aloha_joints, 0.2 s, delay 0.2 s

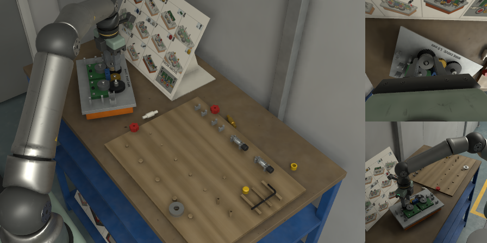R joints -41 48 2 64 -2 68 38, 525 445 82, 0 0 -100, 10 -99 0, 39. Torso joints 510. Base. Camera -39 -680 1040, 43 56 -71, 80 -60 0
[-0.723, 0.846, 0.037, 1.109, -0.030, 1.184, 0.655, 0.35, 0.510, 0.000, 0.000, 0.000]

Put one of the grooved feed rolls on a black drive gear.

[-0.722, 0.850, 0.037, 1.115, -0.030, 1.173, 0.655, 0.26, 0.510, 0.000, 0.000, 0.000]
